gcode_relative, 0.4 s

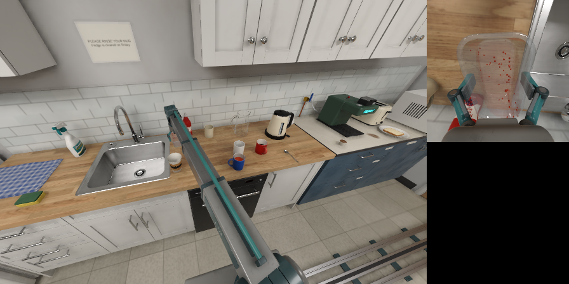R 938 200 108, -3 -4 -100, -11 99 -3, 88. Camera 39 149 748, 76 -20 -61, -25 -97 0

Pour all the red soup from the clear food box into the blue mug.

G91 G1 X5.6 Y6.7 Z-49.3 A0.6 B-0.9 C-0.5 S67.0
